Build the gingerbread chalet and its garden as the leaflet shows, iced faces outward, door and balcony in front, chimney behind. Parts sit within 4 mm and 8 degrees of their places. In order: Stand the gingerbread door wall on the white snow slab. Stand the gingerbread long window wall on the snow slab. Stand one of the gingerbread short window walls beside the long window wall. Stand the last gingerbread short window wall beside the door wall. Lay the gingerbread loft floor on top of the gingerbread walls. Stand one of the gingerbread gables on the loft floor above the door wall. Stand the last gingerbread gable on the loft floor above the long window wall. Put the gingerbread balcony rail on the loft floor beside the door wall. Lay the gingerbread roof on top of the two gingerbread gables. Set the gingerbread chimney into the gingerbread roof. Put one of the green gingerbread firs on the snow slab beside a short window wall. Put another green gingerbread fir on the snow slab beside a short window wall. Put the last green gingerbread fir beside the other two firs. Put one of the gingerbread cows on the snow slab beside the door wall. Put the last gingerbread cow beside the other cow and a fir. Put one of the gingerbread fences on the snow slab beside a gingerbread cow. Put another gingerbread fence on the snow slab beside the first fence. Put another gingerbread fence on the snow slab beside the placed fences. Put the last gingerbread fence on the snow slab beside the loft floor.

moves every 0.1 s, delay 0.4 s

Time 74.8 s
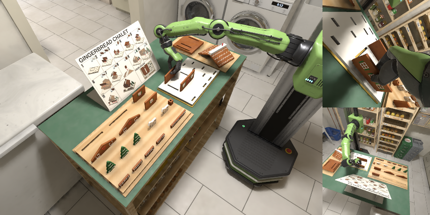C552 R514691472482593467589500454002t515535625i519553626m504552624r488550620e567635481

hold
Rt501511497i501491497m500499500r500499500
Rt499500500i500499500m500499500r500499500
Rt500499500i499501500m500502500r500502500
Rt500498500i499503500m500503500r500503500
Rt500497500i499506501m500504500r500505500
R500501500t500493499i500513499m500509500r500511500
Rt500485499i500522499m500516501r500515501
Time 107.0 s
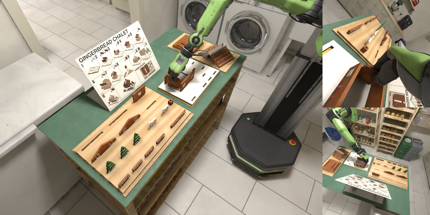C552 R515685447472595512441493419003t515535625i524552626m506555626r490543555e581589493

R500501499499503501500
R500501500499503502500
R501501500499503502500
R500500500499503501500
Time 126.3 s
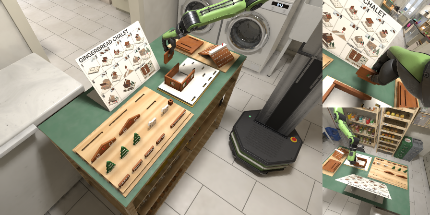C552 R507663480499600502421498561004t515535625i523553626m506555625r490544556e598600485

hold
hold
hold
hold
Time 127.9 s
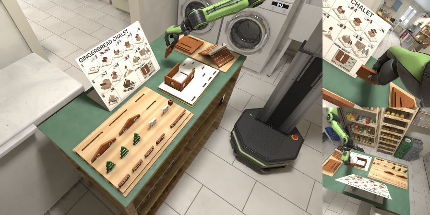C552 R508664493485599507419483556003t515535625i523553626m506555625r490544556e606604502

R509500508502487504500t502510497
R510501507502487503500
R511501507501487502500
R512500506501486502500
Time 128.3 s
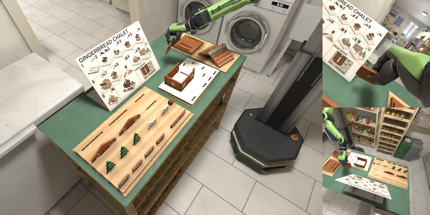C552 R510664499472596508413472541003t515535625i523553626m506554625r490544556e612605515

R513500505501486501500
R514500504501486500500
R514500503501487499500
R513499502501487498500
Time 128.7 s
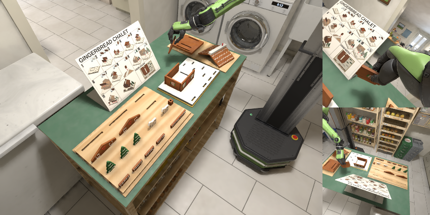C552 R514664503466594504409466523003t515535625i523553626m506554625r490544556e616601527

R513497501501486498500
R513495500501486497500
R513494498501487497500
R512493497502487496500
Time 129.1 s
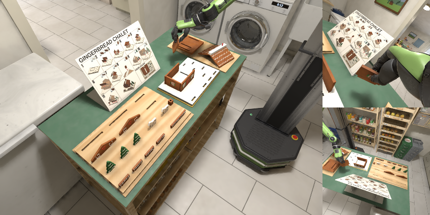C552 R520664504466594499406466503003t515535625i523553626m506554625r490544556e617594536

R511493496502487496500
R510492494502487495500
R509491493502487495500
R508489491502487495500
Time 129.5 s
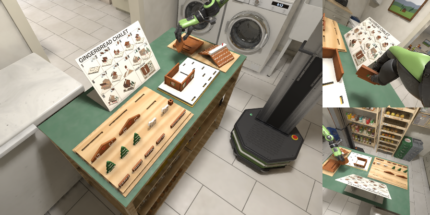C552 R526663504470595494406469484003t515535625i523553626m506554625r490544556e616585541

R506488489502488494500
R505487487502488494500
R504486485503488494500
R502485482503488495500
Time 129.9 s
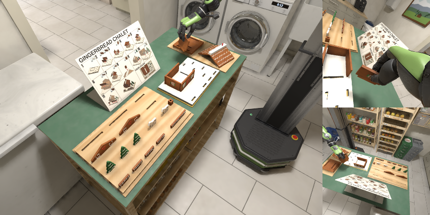C552 R530659502477597492410476465003t515535625i523553626m506554625r490544556e612574542

R501483479503488495500
R499482477503488494500
R498480475504488494500
R496480473504489495500
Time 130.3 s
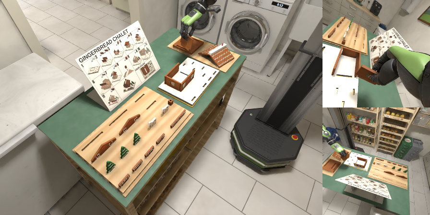C552 R533654496487599492416484448003t515535625i523553626m506554625r490544556e606563538

R495480473504490496500
R496483476504492497500
R497485480503494498500
R499489485502496499500
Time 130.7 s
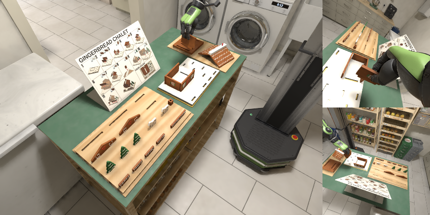C552 R533647487496600495426494433003t515535625i523553626m506554625r490544556e598552529

R499492489501497499500
R499496494501498499500
hold
R500500500
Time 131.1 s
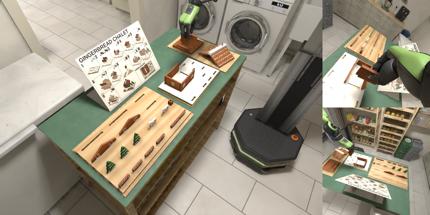C552 R532640477501600501434501425003t515535625i523553626m506554625r490544556e593544518

hold
hold
hold
R500501500
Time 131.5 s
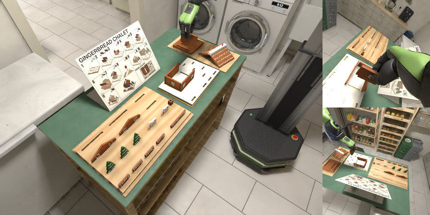C552 R532638474502600502437503423003t515535625i523553626m506554625r490544556e592542514

R500506500e500508501
R500514500t501510498m500497499e500514501
R500521499e500520500
R499526499e500523500
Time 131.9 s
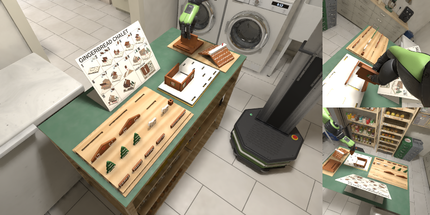C552 R532638474502600502437503423003t515535625i523553626m506554625r490544556e592542515

R499528499e500523499
R499527499e500523500
R499525499e500523500
R499524500e500522501
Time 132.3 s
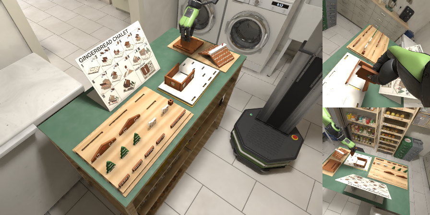C552 R532643474502600502437503423003t514535625i523552625m506555625r490544556e592547515

R499524500e500522501
R498524499e500522501
R498524499e500522500
R499522499e500522501
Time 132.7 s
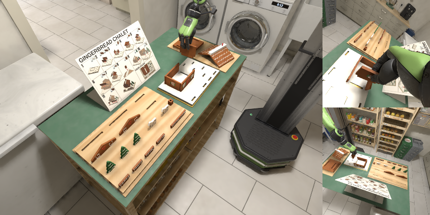C552 R532654474502600503436503423003t514535625i523552625m506555625r490544556e592558514

R499518499e501522501
R499511499e501515501
hold
hold
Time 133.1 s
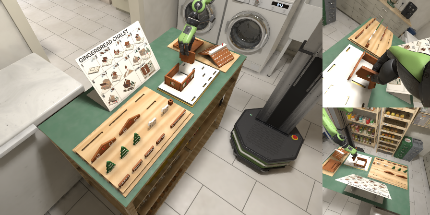C552 R532664474502600503436503423003t514535625i523552625m506555625r490544556e592568514

R501499500
Rt503510497m500496498
hold
R500501500
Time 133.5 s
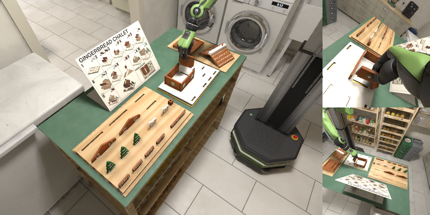C552 R532670474502600502437503423003t514535625i523552625m506555625r490544556e592574515

R501502500500501500500
R501503500500502500500
R501504501501502500500
R501504501501503500500
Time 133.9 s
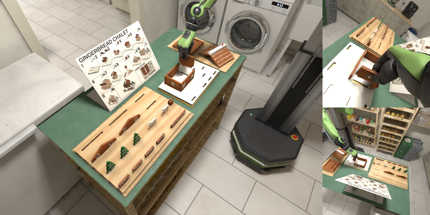C552 R532669474502600502437503423003t514535625i523552625m507555625r490544556e592574515

R501505500501503500500
R501504500501503500500
R501503500
R501502500500502500500
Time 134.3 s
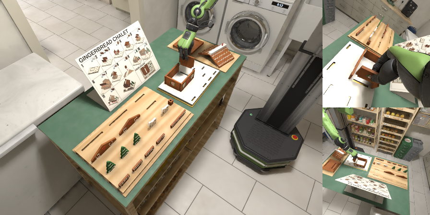C552 R532670474502600503435503424003t515535625i523552625m507555625r490544556e592574514

hold
hold
hold
hold
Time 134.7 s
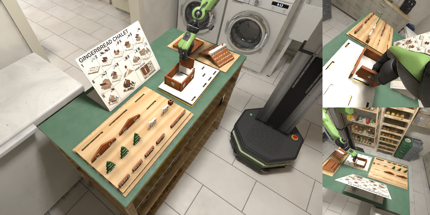C552 R532672474502600504432504427003t515535625i523552625m507555625r490544556e591574514

hold
R500500500
hold
R500501500
R500502500
R500503500
R500503499
R500503499
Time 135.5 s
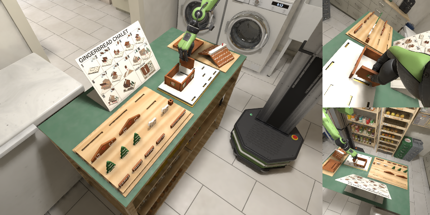C552 R532673475502600504431504428003t515535625i523552625m507555625r490544556e591574514

R500502500
R500503500
R501504500
R500505500e500505500
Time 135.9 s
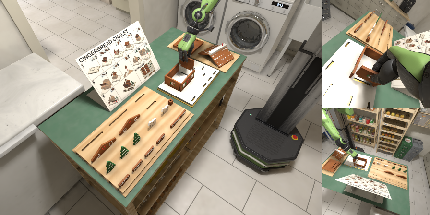C552 R532674474502600504431504428003t515535625i523552625m507555625r490544556e591576514

R500505500e500505500
R500505500e500505499
R500504499e500504499
R500505499e500505499
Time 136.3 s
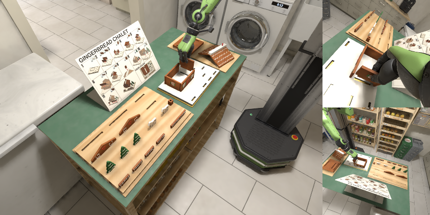C552 R532675475502600504431504428003t515535625i523552625m507555625r490544556e591577514

R500505500e500505500
R500505500e500505500
R501505500e500505500
R501505500e500505500
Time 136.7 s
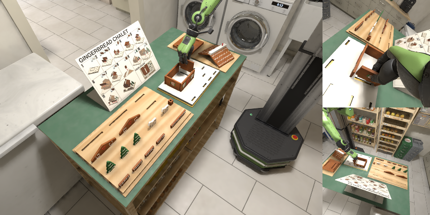C552 R532678474502600504431504428003t515535625i523552625m507555625r490544556e591579514

R500504500e500505500
R500504500e500505499
R500504500e500504499
R500504500e500504499
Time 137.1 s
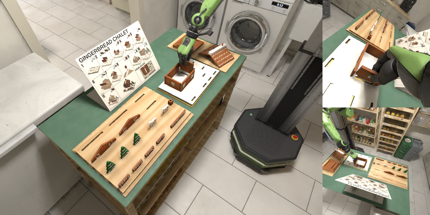C552 R532680474502600504431504428003t515535625i523552625m507555625r490544556e591581514

R500504500e500504500
R500504500e500504500
R501503500
R501502499
